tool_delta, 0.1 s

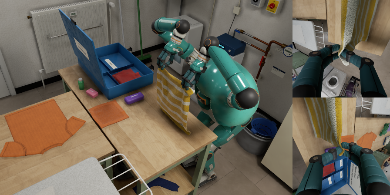R 120 778 1188, -39 88 -28, -71 -48 -51, 0, tips 0 -6 142, 12 7 144, -12 8 145. L 236 783 1023, -39 88 -28, 71 48 51, 0, tips 0 7 142, 12 -11 146, -12 -9 144. Base. Camera 1925, 3 64 77, 100 -4 0

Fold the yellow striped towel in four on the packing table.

R501515518505499500500t500522485i500481490m500480489 L500487518494500500500t500477486i500523488m500519491 B500500500
